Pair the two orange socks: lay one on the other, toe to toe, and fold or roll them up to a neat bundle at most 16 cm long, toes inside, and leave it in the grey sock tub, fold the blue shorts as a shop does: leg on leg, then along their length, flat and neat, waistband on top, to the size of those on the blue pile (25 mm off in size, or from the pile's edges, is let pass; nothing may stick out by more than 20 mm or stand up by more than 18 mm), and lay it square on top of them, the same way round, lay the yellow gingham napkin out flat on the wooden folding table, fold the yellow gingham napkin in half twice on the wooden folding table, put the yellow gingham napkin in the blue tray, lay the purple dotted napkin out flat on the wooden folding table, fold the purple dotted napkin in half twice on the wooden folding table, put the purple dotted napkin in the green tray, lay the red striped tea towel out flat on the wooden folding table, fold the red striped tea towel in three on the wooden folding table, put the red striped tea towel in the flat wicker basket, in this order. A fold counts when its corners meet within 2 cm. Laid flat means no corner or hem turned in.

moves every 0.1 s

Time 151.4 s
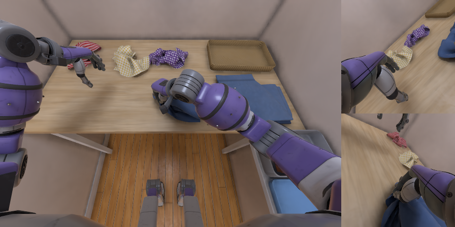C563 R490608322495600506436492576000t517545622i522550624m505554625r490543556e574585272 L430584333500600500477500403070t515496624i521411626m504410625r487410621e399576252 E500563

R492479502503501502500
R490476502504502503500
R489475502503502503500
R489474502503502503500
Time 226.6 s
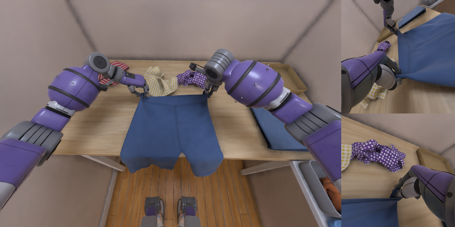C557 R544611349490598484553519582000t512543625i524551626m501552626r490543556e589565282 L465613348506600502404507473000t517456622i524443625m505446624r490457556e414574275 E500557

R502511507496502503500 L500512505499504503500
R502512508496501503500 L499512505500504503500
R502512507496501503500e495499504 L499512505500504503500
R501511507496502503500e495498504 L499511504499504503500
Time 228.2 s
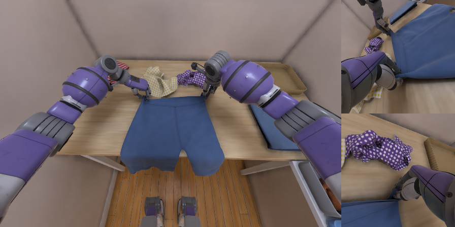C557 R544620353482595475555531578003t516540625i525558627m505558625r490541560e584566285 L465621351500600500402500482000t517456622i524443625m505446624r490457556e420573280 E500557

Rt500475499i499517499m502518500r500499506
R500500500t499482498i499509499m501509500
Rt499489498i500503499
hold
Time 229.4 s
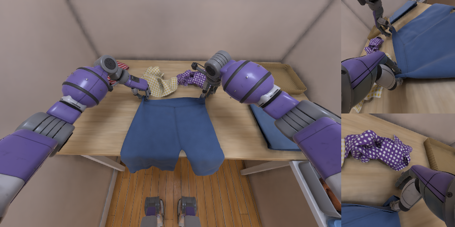C557 R544620353483595475555531578042t515518624i524575625m506575625r490540566e584566285 L465621351500600500402500482000t517456622i524443625m505447624r490457556e420573280 E500557

Rt499502501
R500496501501498500500
R501490502502496499500t499501500
R502484503504493498500
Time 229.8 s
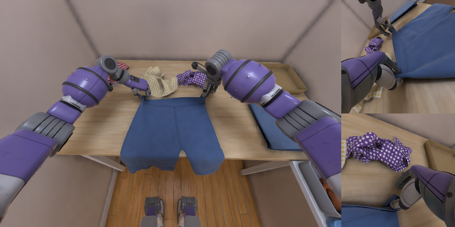C557 R544618354484596476553529580040t515520625i524575625m506575625r490540566e585565285 L465621351500600500402500482000t517456622i524443625m505447624r490457556e420573280 E500557

R502480504504491498500
R504479503505490498500
R508480502505489498500
R512484499504487498500
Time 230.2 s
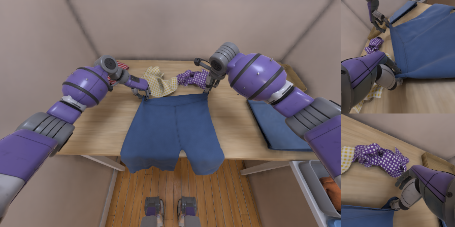C557 R546609355490598481541522589041t516519625i524575625m506575625r490540566e590562284 L465621351500600500402500482000t517456622i524443625m505446624r490457556e420573280 E500557

R517486497504485499500t498501499 L499500500
R521489495504484500500t496502499
R523491493504484501500
R523492492503483501500m500499500
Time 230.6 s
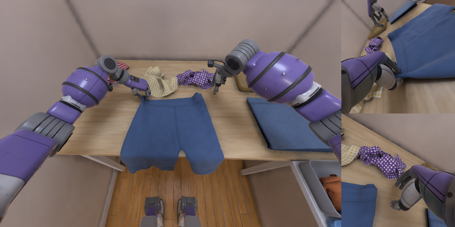C557 R555604353495599485520515597040t514520624i524575625m506575625r490540566e600559277 L465621351500600500402500482000t517456622i524443625m505447624r490457556e420573280 E500557

R522492492503483500500t501499500
R522491493504483500500
R522491492504483501500e523485479
R523492492503483501500
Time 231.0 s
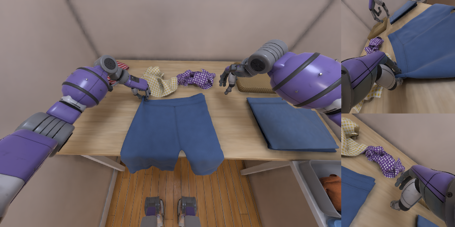C557 R564601350498599490495510599040t515519624i524575625m506574625r490540566e610553268 L465621351500600500402500482000t517456622i524443625m505447624r490457556e420573280 E500557

R522492493503484500500
R522492493504483500500
R522492492504483501500
R523492492503483501500
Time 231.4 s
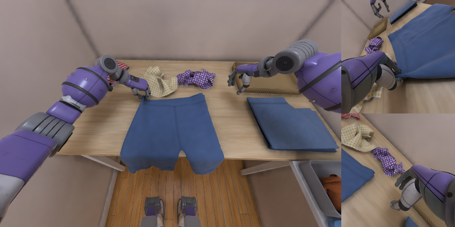C557 R574597347500600495470504595040t515519624i524575625m506574625r490540566e617548260 L465621351500600500402500482000t517456622i524443625m505447624r490457556e420573280 E500557

R522492492503484500500
R518493494503487500500
R513495496502490500500
R507498498501494500500
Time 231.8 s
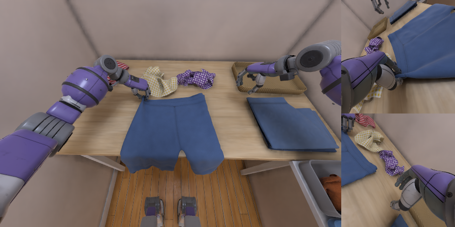C557 R581594344500600500451500587040t515519624i524575625m506574625r490540566e620544255 L465621351500600500402500482000t517456622i524443625m505447624r490457556e420573280 E500557

hold
hold
hold
hold
L498499500
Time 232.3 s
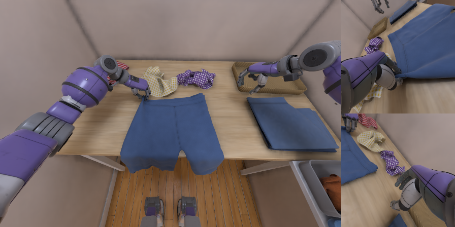C557 R582594344500600500450500587040t515519624i524575625m506574625r490540566e620544255 L465621351500600500402500482000t517456622i524443625m505447624r490457556e420573280 E500557

L495498499500499500500
L491497498500497500500
L488496497500496500500
L487496497500496500500
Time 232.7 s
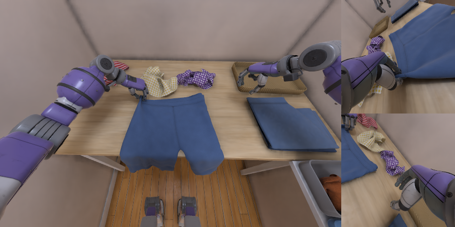C557 R582594344500600500450500587040t515519624i524575625m506574625r490540566e620544255 L461620350500600500402500479000t517456622i524443625m505447624r490457556e417573278 E500557

L487496497500496500500
L487497498500496500500
L487498499500496500500
L487499499500496500500
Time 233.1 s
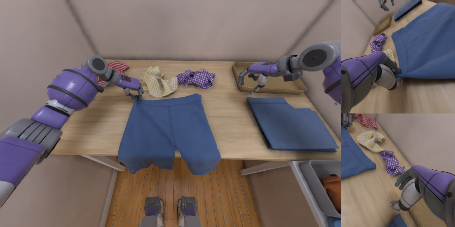C557 R582594344500600500450500587040t515519624i524575625m506574625r490540566e620544255 L456619349500600500404500473000t517456622i524443625m505446624r490457556e413573275 E500557

L486500499500497500500
L486500499500497500500
L486500499500497500500
L486500499500497500500
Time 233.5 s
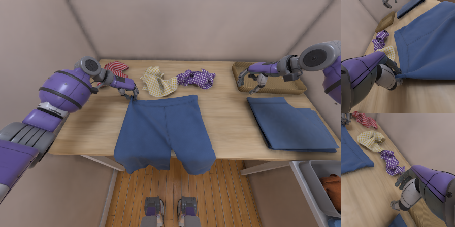C557 R582594344500600500450500587040t515519624i524575625m506574625r490540566e620544255 L450619348500600500405500468000t517456622i524443625m505446624r490457556e410573272 E500557

L487500499500497500500
L486500499500497500500
L485500499500497500500
L486500499500496500500
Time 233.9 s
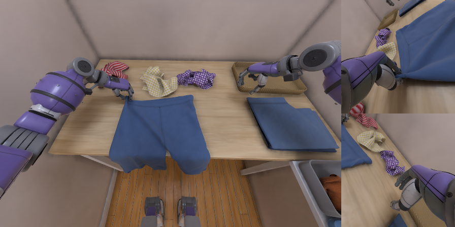C557 R582594344500600500450500587040t515519624i524575625m506574625r490540566e620544255 L444619348500600501407500464000t517456622i524443625m505446624r490457556e407572270 E500557

L486500499500496500500
L486500499500497500500
L487500499499497500500t501484493
L489500499
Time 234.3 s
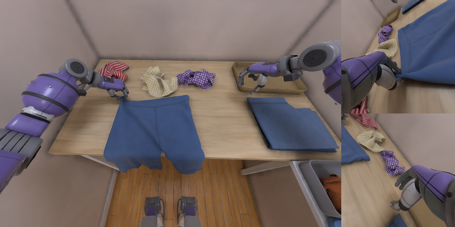C557 R582594344500600500450500587040t515519624i524575625m506574625r490540566e620544255 L438619347500600500409500459000t517456622i524443625m505446624r490457556e405572268 E500557

L492500499500498500500
hold
hold
L500500501
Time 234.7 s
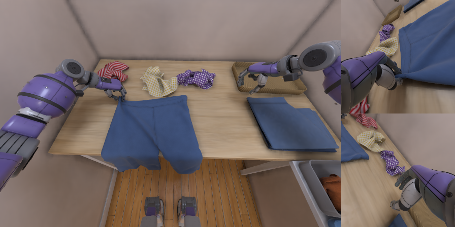C557 R582594344500600500450500587040t515519624i524575625m506574625r490540566e620544255 L436619347500600500409500458000t517456622i524443625m505446624r490457556e404571267 E500557

hold
hold
hold
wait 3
R493501501500497500500t500498500i500501500m500502500
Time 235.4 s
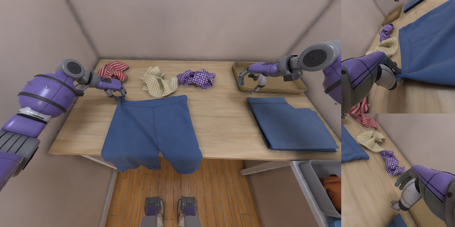C557 R582594344500600500450500586040t515519624i524575625m506574625r490540566e620544255 L436619347500600500409500458000t517456622i524443625m505446624r490457556e404571267 E500557

R485502503500493500500
R476504504501488501500m500502500
R470505505501485501500
R467505505500484501500
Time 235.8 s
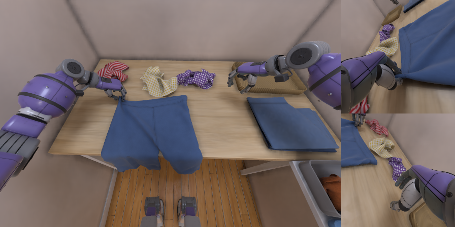C557 R571596346499600500435499576043t515517624i524576625m506576625r490540566e617548259 L436619347500600500409500458000t517456622i524443625m505446624r490457556e404571267 E500557

R466505506500483500500
R467506506501483500500e485508521
R467506506501483501500
R467505506500484501500
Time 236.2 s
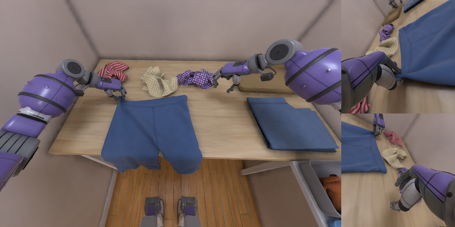C557 R557598348498600501418498557044t515517624i524576625m506576625r490540566e611552268 L436619347500600500409500458000t517456622i524443625m505446624r490457556e404571268 E500557

R466505506500484501500
R467505506501484501500
R468506506501484501500
R469506506501484500500
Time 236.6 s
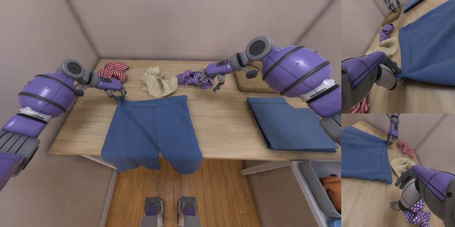C557 R542601351497600501406497535044t515517624i524576625m506576625r490540566e601556278 L436619347500600500409500458000t517456622i524443625m505446624r490457556e404571267 E500557

R471507505500486500500
R472509504500488501500
R475511503500489501500
R476512502500489501500
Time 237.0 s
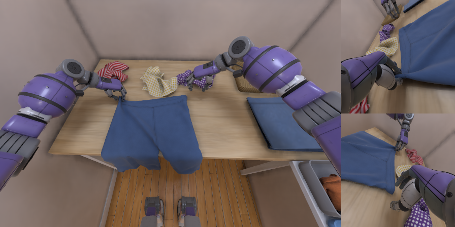C557 R531605352496600500402496517044t515517624i524576625m506576625r490540566e591558285 L436619347500600500409500458000t517456622i524443625m505446624r490457556e404571267 E500557

R476512503501490500500
R477513503501491500500
R477514502500491501500
R482512502500493501500
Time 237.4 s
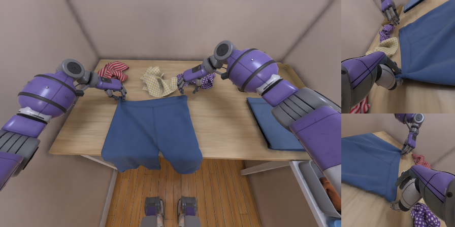C557 R521611353495600500400495503044t515517624i524576625m506576625r490540566e581561290 L436619347500600500409500458000t517456622i524443625m505446624r490457556e404571267 E500557

R487511501500495500500
R493511501
R497512500
R500512500e499501500
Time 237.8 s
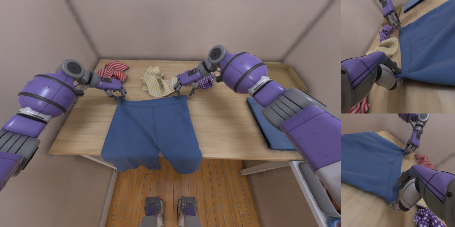C557 R518615354495600500400495500044t515517624i524576625m506576625r490540566e576562291 L436619347500600500409500458000t517456622i524443625m505446624r490457556e404571267 E500557

R500511500
R501510501
R500511500
R500511500
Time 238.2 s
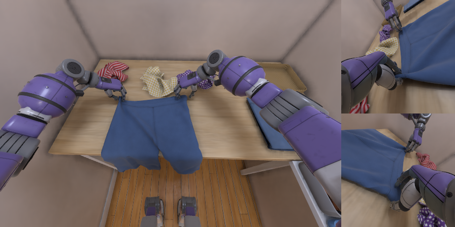C557 R519620354495600500400495501044t515517624i524576625m506576625r490540566e575563291 L436619347500600500409500458000t517456622i524443625m505446624r490457556e404571267 E500557

R500511500
R500509500
R500506500
hold
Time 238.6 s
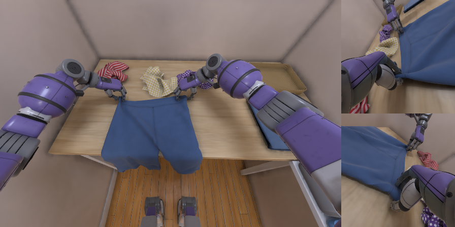C557 R519623354495600500400495501043t515517624i524576625m506576625r490540566e574564291 L436619347500600500409500458000t517456622i524443625m505446624r490457556e404571267 E500557

hold
hold
R500497500t500503500m500499500
R500492500500502500500t500507499i499498500m500497499r500500498
R500487500500504499500t500501500i500500501m500499500r500500501
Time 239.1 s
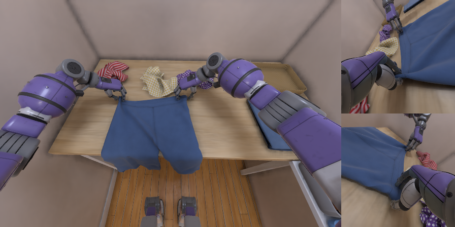C557 R519621354495600500400495503038t515522624i524575625m506574625r490540565e575564291 L436619347500600500409500458000t517456622i524443625m505446624r490457556e404571267 E500557

R500484500500506499500t500498500r500500501
R500485500500508499500
R499489500500510499500
R499493501500513500500
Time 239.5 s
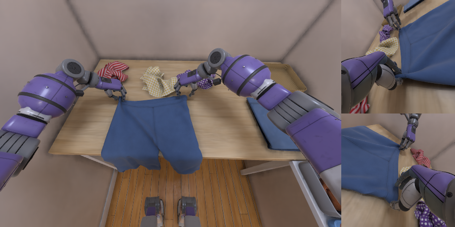C557 R518615354497600501401497516042t515519624i524576626m506575625r490540566e579563289 L436619347500600500409500458000t517456622i524443625m505446624r490457556e404571267 E500557

R499497501500515500500
R499499501499516500500
R499500500499516500500
R499500500500517500500
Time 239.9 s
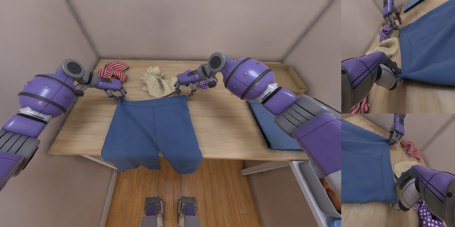C557 R518615354497600500408497539042t515519624i524576626m506575625r490540566e583564287 L436619347500600500409500458000t517456622i524443625m505446624r490457556e404571267 E500557

R499500501500517500500e509499495
R499499501500517499500
R498499501500517499500
R499500501500517500500
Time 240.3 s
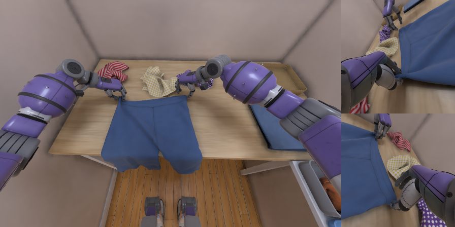C557 R517615355498600501421498561042t515519624i524576626m506575625r490540566e586564285 L436619347500600500409500458000t517456622i524443625m505446624r490457556e404571267 E500557

R499500501499517500500
R499499500499517500500
R499499500500517500500
R499500501500517499500
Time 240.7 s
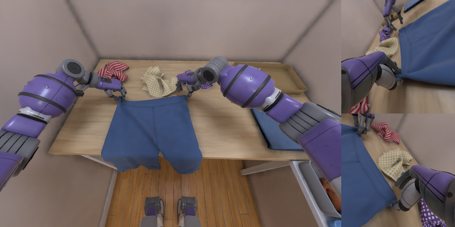C557 R517614355498600501439498579042t515519624i524576626m506575625r490540566e587566283 L436619347500600500409500458000t517456622i524443625m505446624r490457556e404571267 E500557

R499500501500517499500
R499499501500517500500
R499499501500517500500
R498500501499516499500
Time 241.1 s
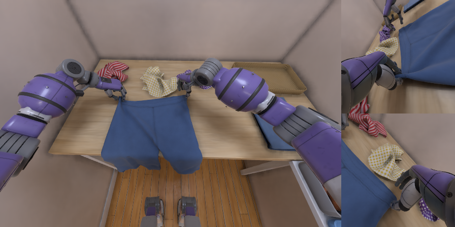C557 R517614355499600501460499592042t515519624i524576626m506575625r490540566e584568283 L436619347500600500409500458000t517456622i524443625m505446624r490457556e404571268 E500557

R499501500499516499500e492503503
R499502501500514500500
R499503501500510500500
R499507500500506499500
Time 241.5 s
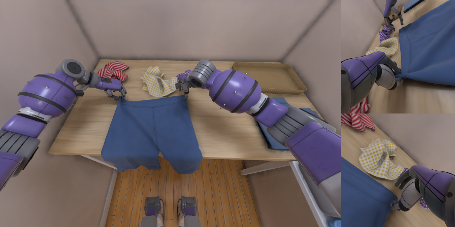C557 R517615355500600500478500598042t515519624i524576626m506575625r490540566e581570283 L436619347500600500409500458000t517456622i524443625m505446624r490457556e404571267 E500557

R500509500500503499500
R500511500
R500512500
R500512500
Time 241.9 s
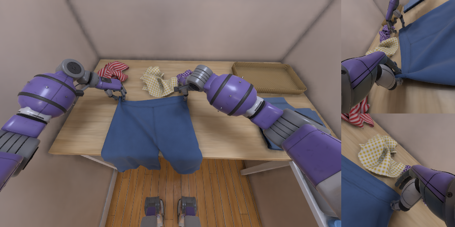C557 R517620355500600500479500598042t515519624i524576626m506575625r490540566e580572283 L436619347500600500409500458000t517456622i524443625m505446624r490457556e404571267 E500557

R500511500
R500508500
R500506500
R500504500
